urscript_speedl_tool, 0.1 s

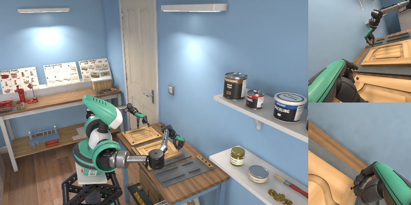R 159 1016 1562, 0 100 0, 89 0 47, 3, tips 15 37 124, 24 53 125, 6 56 125, -10 43 56, -22 41 51. L -116 980 1853, 21 91 -36, -87 34 35, 72, tips 15 12 123, 15 -105 124, 6 -44 74, -10 -40 66, -21 -40 59. Base. Camera 1089, -1 38 93, 100 2 0

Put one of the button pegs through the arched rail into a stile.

speedl(in_tool([0.001, -0.004, 0.015, 0.00, 0.00, 0.00]), a=5) # right
rq_move(255) # right
set_thumb([0.000, 0.000, 0.000]) # right
set_index([0.000, 0.000, 0.000]) # right
set_middle([0.000, 0.000, 0.000]) # right
set_ring([0.000, 0.000, 0.000]) # right
set_little([0.000, 0.000, 0.000]) # right
speedl(in_tool([0.000, 0.000, 0.000, 0.00, 0.00, 0.00]), a=5) # left
rq_move(66) # left
set_thumb([0.000, 0.000, 0.000]) # left
set_index([0.000, 0.000, 0.000]) # left
set_middle([0.000, 0.000, 0.000]) # left
set_ring([0.000, 0.000, 0.000]) # left
set_little([0.000, 0.000, 0.000]) # left
set_base([0.000, 0.000, 0.00])
